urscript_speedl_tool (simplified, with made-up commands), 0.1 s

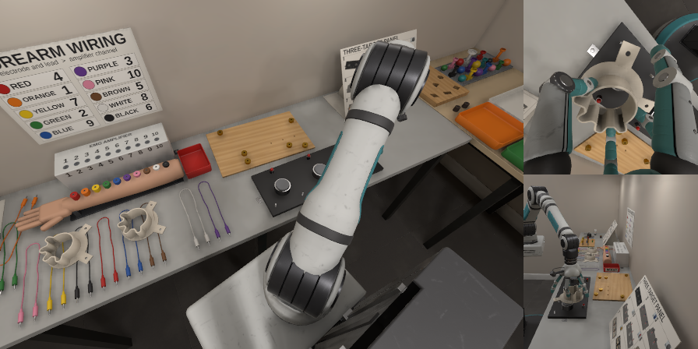R 373 692 692, -1 100 0, -97 -1 -23, 73, tips 0 -44 146, 90 -29 145, 26 36 146, -26 37 146, -90 -29 145. Base. Head -37 54. Camera 816, 0 81 59, 100 0 0

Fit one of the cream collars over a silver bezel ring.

speedl(in_tool([0.081, 0.028, 0.055, 0.02, 0.01, -1.09]), a=5)
rq_move(161)
set_thumb([0.000, 0.000, 0.000])
set_index([0.000, 0.000, 0.000])
set_middle([0.000, 0.000, 0.000])
set_ring([0.000, 0.000, 0.000])
set_little([0.000, 0.000, 0.000])
set_base([0.000, 0.000, 0.00])
set_head([0.00, 0.00])
